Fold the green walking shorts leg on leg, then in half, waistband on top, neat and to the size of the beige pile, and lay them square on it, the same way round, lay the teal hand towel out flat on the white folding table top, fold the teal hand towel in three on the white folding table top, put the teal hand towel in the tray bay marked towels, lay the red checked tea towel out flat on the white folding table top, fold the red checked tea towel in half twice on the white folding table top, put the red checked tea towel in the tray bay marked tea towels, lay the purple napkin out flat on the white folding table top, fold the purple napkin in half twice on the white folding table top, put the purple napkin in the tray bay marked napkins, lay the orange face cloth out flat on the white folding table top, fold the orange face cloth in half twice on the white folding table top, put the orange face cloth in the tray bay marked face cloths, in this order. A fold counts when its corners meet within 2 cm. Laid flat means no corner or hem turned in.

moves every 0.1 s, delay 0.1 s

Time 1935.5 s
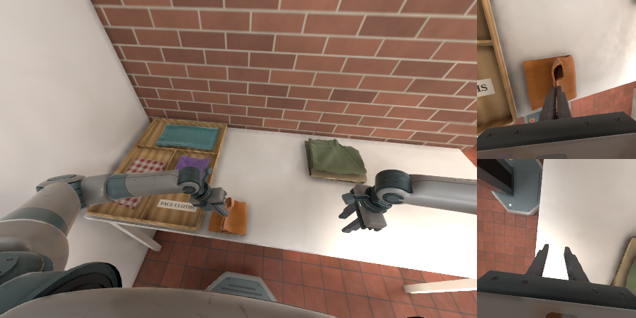C551 R596665306500600500514500599040e658559262 L483681322537593496592463491005e376610307 E508550

L486508501499500495500
L485510501499500495500
L485510501499500495500
L487510501500500495500
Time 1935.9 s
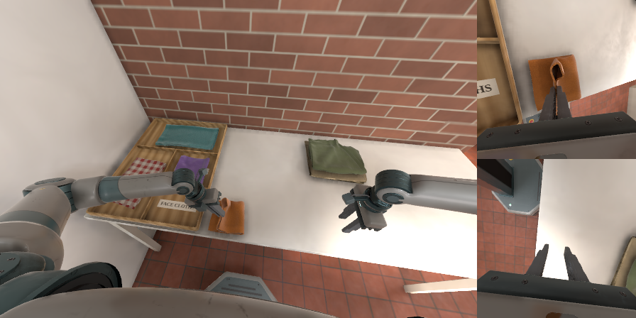C551 R596665306500600500514500599040e658559262 L479684322542591495590458491005e370609302 E508550

L488509502500499495500
L491508501
L494506501500500497500
L496504500500500498500
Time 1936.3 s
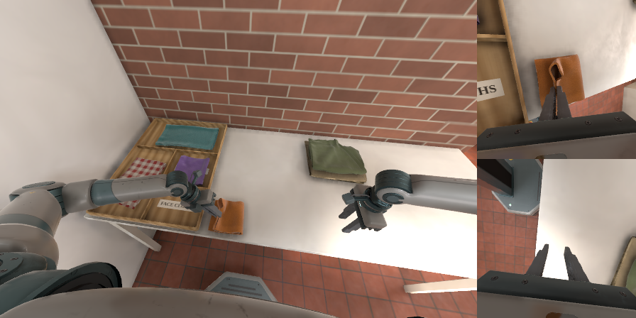C551 R596665306500600500514500599040e658559262 L476687323545589495589454492005e367608299 E508550

hold
hold
hold
hold
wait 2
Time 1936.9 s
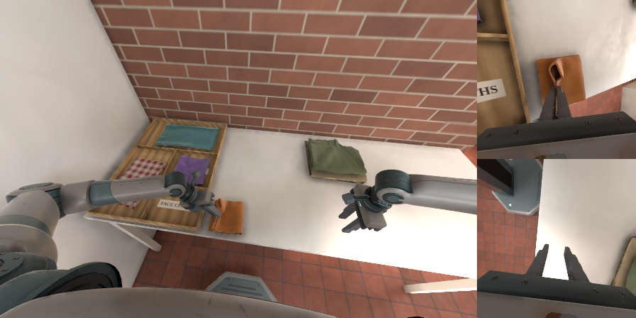C551 R596665306500600500514500599040e658559263 L475687323547588495588453492005e366608298 E508550

hold
L501499499
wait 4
L498500499
L496500499500500499500
L493501499500500498500
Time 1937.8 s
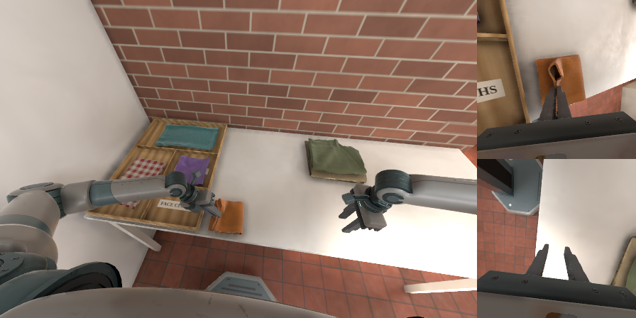C551 R596665306500600500514500599040e658559263 L476687323547588495588453492005e366608298 E508550

L492501500
L491502500500500498500
L491503500500500498500
L493503500500500498500
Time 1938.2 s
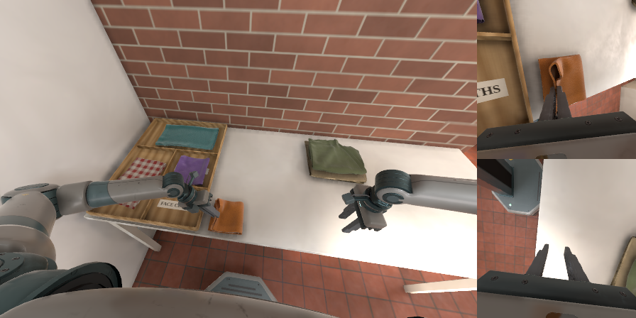C551 R596665306500600500514500599040e658559263 L473688323548588495587452492005e364607297 E508550

L494503500500500498500
hold
hold
hold
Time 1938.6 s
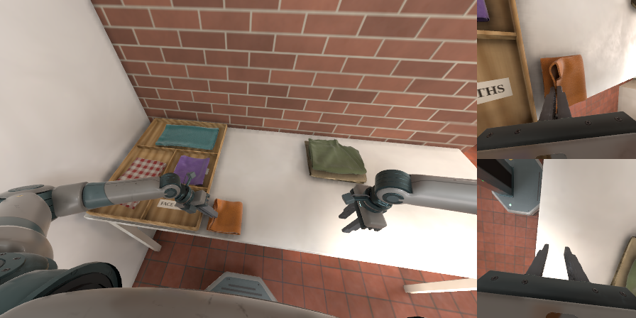C551 R596665306500600500514500599040e658559263 L472689323550587495586450492005e363606295 E508550

hold
L496497500500500500514
L493495500500500501522
L490492499501500506500
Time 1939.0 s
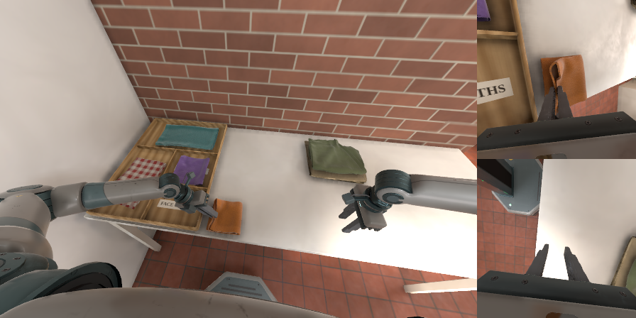C551 R596665306500600500514500599040e658559263 L471689323550587495586450492023e362606295 E508550

L490490498501500511500
L492489497502500516500e513497519
L495488497502500519500
L498486497502500520500
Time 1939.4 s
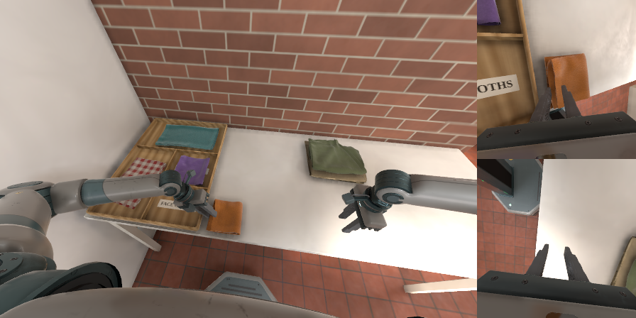C551 R596665306500600500514500599040e658559263 L468686323540592496591460491027e363605297 E508550

L502483496502500520503
L505481494502500520500
L508479493502500520500
L509481494502500518500
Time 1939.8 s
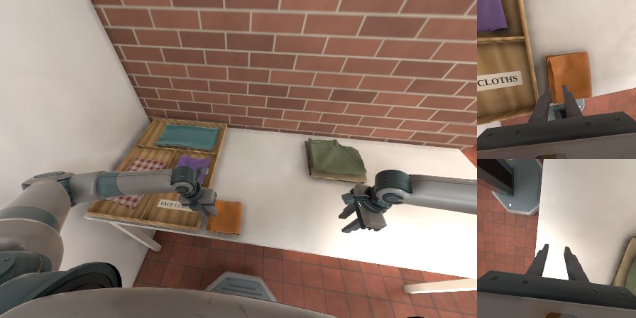C551 R596665306500600500514500599040e658559263 L469681322517599498598483491030e374607309 E508550

L509484494501500515500
L506489496
L503494498501500505500
hold
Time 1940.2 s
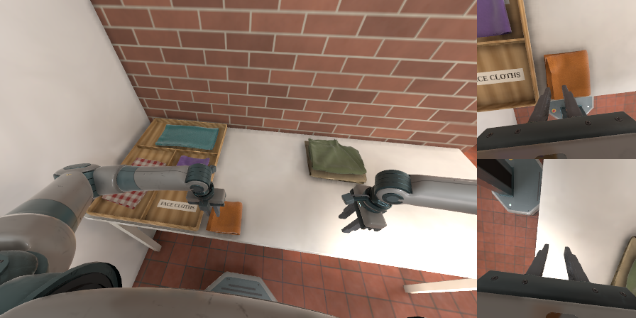C551 R596665306500600500514500599040e658559262 L471677320504600499599496491030e383608315 E508550

L500499498
hold
hold
L506502496500500500514
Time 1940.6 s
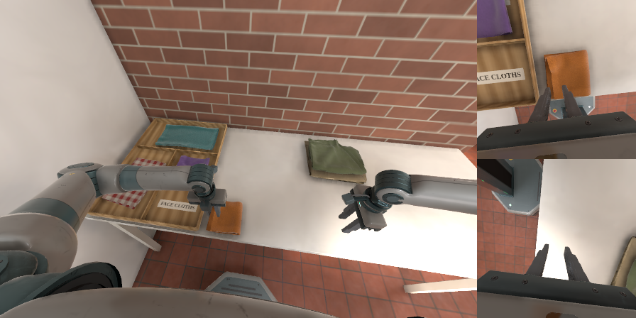C551 R596665306500600500514500599040e658559262 L472677320503600500599497491030e385608316 E508550

L513505491500501499536
L520509486500501498500
L524513483500501498518
L523516482499501497500
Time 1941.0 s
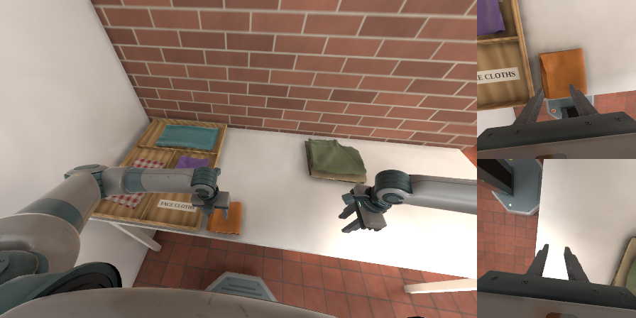C551 R596665306500600500514500599040e658559262 L477679317505600500599495490084e389612316 E508550

L521519483499501497505
L516522485500501497500
L512524487500501496500
L508522490e502510492
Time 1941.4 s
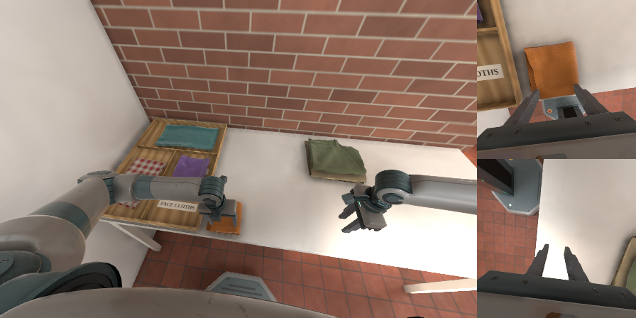C551 R596665306500600500514500599040e658559262 L482685313507600499599493489089e392616315 E508550

L504519493e500507494
L501513496e500504497
L500509498500500499504
hold
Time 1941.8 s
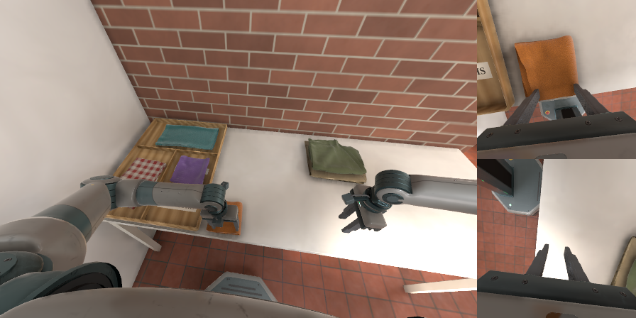C551 R596665306500600500514500599040e658559263 L484691311509600499599491488093e393620312 E508550

L499502499500500499497
hold
hold
hold
hold
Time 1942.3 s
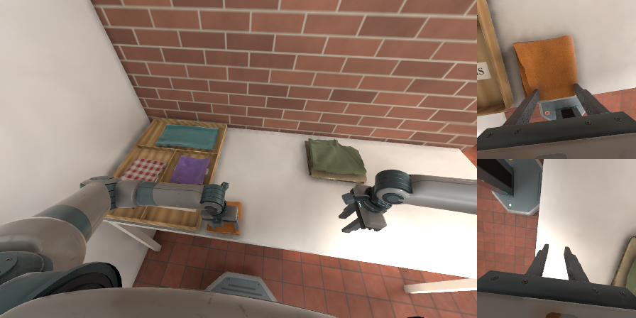C551 R596665306500600500514500599040e658559263 L484691311509600499599490488090e393620312 E508550

hold
L498501499500499501496
L497502499500499502491
L497504499500500503500
L496505500500500504490
L496505500501500505500
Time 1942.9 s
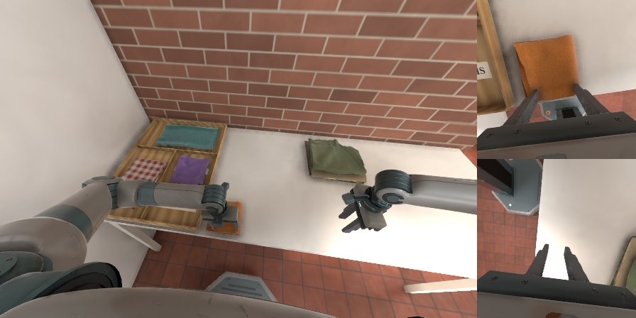C551 R596665306500600500514500599040e658559263 L484691311507600499599493489090e394620313 E508550

L495505500501500505500
L496504499501500504497
L496503500500500503500
L497503499500500502500
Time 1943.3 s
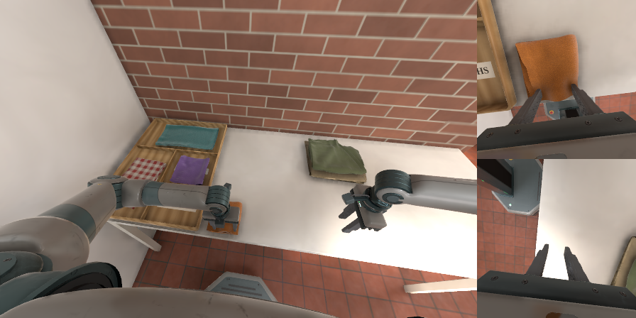C551 R596665306500600500514500599040e658559263 L483692311501600500599499489077e397621314 E508550

hold
hold
hold
L497502500500500500503
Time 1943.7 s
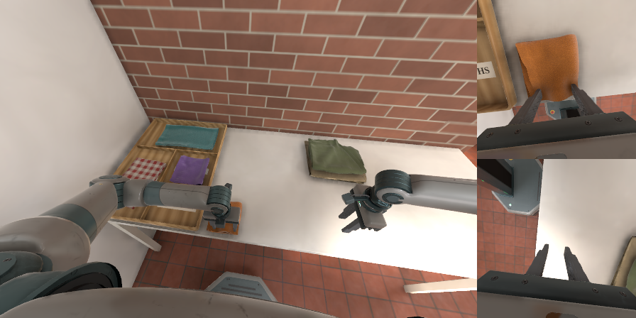C551 R596665306500600500514500599040e658559263 L482692311500600500599500488077e397621314 E508550

L496502500500500501507
L495502500
L495502500500500501504
L495502500
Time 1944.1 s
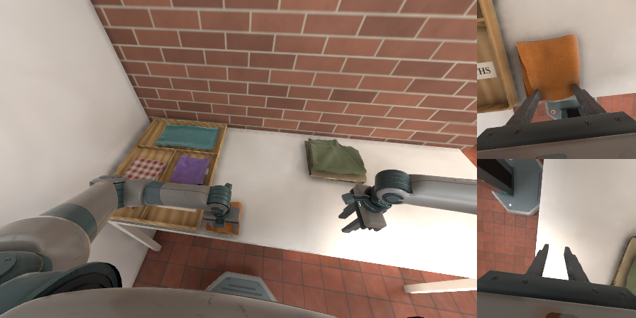C551 R596665306500600500514500599040e658559263 L482692312499600500599501488088e397621314 E508550

L495502500500500500504
L495502500
L495501500
hold
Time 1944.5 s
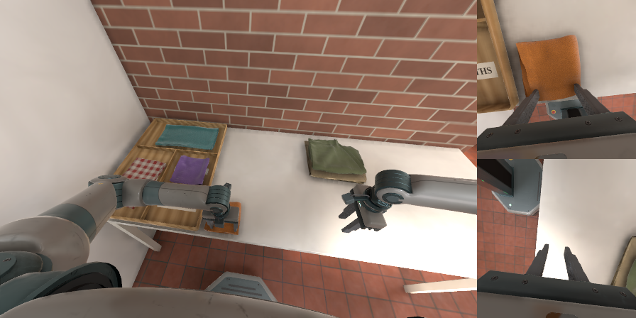C551 R596665306500600500514500599040e658559263 L481692312500600500599500488091e397620314 E508550

hold
hold
hold
L497502499500499501503
L496502499500499501507
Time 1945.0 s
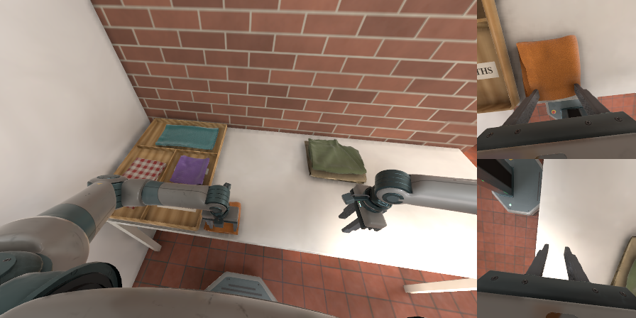C551 R596665306500600500514500599040e658559263 L481692312499600500599501488092e396620314 E508550

L496502499
L495502500
hold
hold
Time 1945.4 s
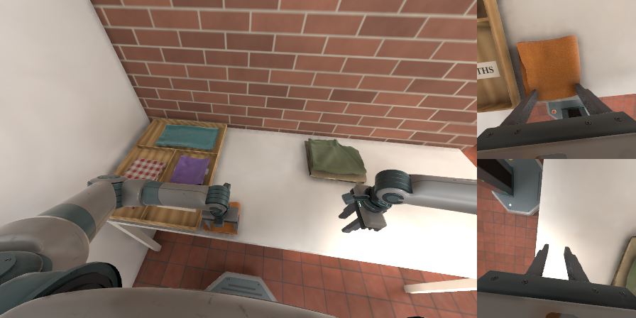C551 R596665306500600500514500599040e658559263 L480692312499600500599501489098e396620314 E508550

hold
hold
L498502500500500501500
L497502500500500502500
L497502499500500503500
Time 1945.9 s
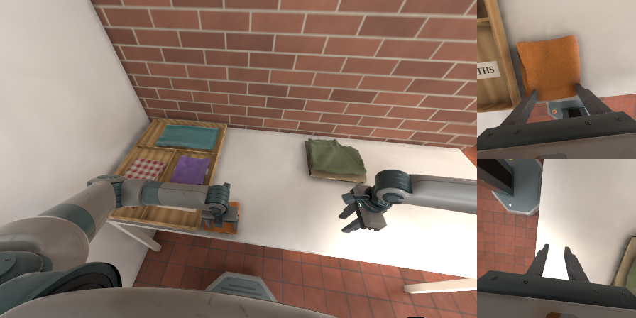C551 R596665306500600500514500599040e658559263 L480693312498600500599502489098e397620314 E508550

L497502499500500503504
hold
L497502499500500501503
L496502499
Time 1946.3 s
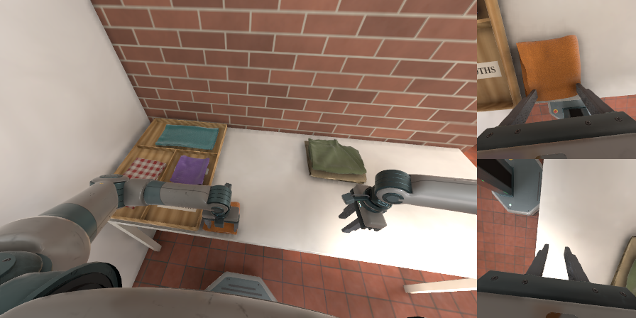C551 R596665306500600500514500599040e658559263 L480693312496600500599504489104e398621315 E508550

L496502499
hold
hold
hold
L497501500500500499497
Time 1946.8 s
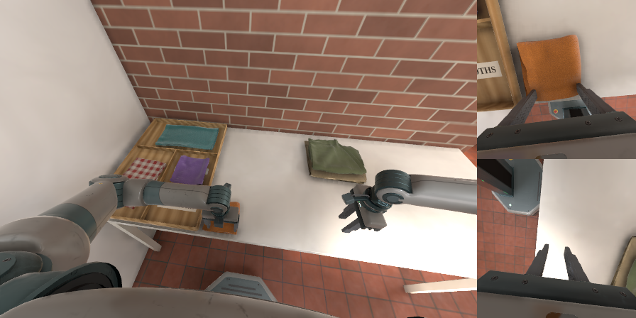C551 R596665306500600500514500599040e658559263 L479693312496600500599504489104e397620314 E508550

L497500500500500496500
L498500499499500494500
L499499499499500491505
L499497499499500489500
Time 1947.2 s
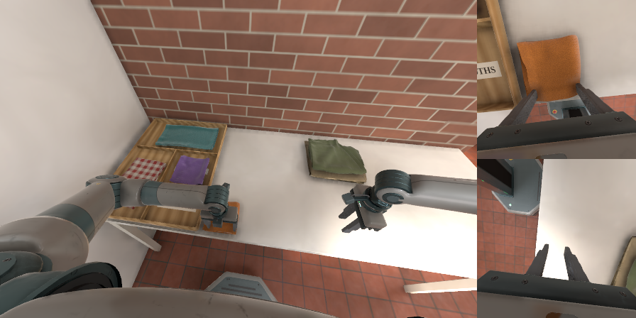C551 R596665306500600500514500599040e658559263 L479692312499600500599501489101e395620313 E508550

L500494498499500488500
L500493498
L500492499499500496490
L500490502500500501491
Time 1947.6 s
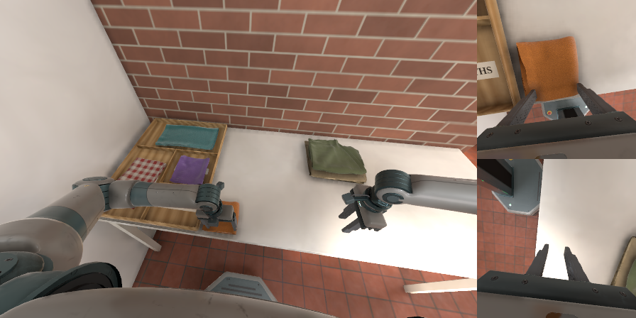C551 R596665306500600500514500599040e658559263 L480691312510600499599490489106e388618310 E508550

L500487507500500505479
L501485515501500508500e520491521
L501485522501500509487
L500488523501500507500
